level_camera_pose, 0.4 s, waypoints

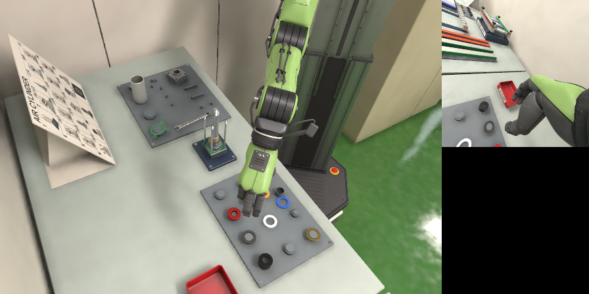R 102 682 415, 0 100 0, -38 0 -93, 48, tips 15 15 125, 24 78 126, 6 78 125, -10 41 66. Base. Camera 881, 2 77 64, 100 -3 0
R526670354500600500462500407048t500500500i500500500m500500500r500500500 B500500500

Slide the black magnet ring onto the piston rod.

R525696354500600500462500407048r500500499
